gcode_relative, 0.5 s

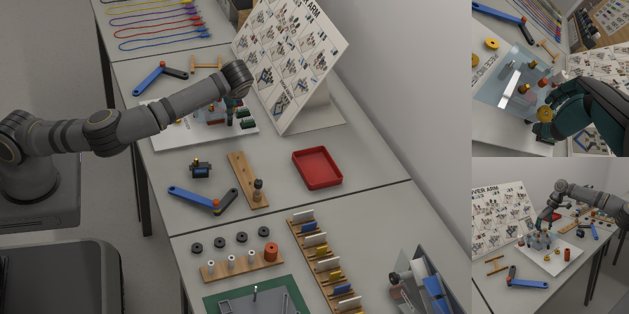R 580 67 64, 1 0 -100, 19 98 0, 35, tips 13 16 104, 18 64 105, 4 63 105. Camera 353 -1159 1134, 14 69 -71, 99 -16 4

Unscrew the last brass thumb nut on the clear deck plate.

G91 G1 X1.4 Y1.2 Z12.6 A0.0 B0.0 C-5.2 S36.4
M100 (index) 0.0 -1.5 0.9
